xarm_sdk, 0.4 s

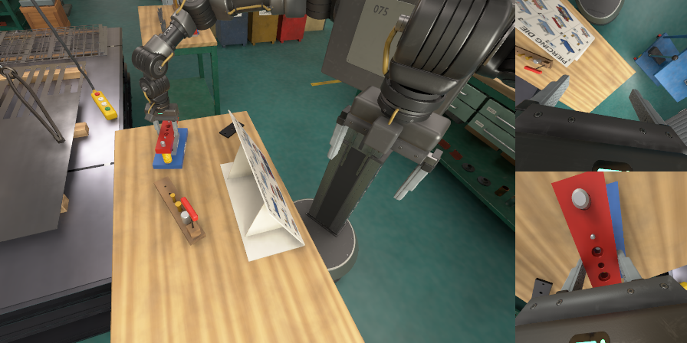R 476 -591 948, 0 0 -100, 72 -69 0, 54. L 511 131 1335, -1 0 -100, 0 100 0, 110. Base. Camera 844 169 1635, -52 -40 -76, -67 74 6
right.set_servo_cartesian([475.7, -590.5, 948.0, -179.9, 0.3, 46.2])
right.set_gripper_position(417)
left.set_servo_cartesian([511.1, 130.6, 1335.5, 180.0, -0.3, -179.8])
left.set_gripper_position(850)
base.move(0.0, 0.0, 0.0)

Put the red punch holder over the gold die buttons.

right.set_servo_cartesian([475.3, -589.8, 948.7, -180.0, 0.3, 46.2])
right.set_gripper_position(540)
left.set_servo_cartesian([510.4, 131.7, 1335.5, 180.0, -0.3, -179.8])
base.move(0.1, 0.0, 0.0)
